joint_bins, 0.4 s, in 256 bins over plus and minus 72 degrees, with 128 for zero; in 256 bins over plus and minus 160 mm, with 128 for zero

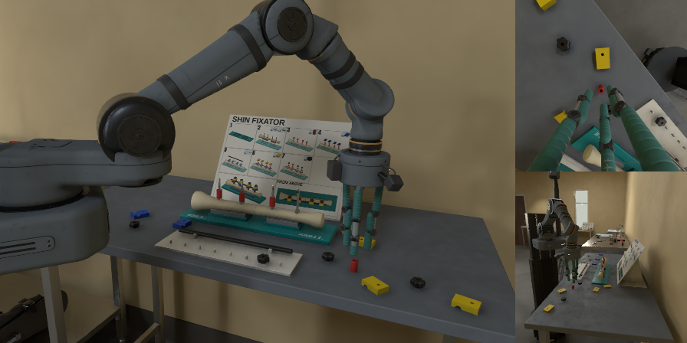R joints 23 -20 49 82 -15 57 -149, 643 -81 915, 0 0 -100, -75 -66 0, 35. Torso joints 799. Base. Camera 109 -679 1273, 43 87 -26, 90 -44 2

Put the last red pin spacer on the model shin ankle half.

128 128 134 129 131 119 131 69 128 128 128 128
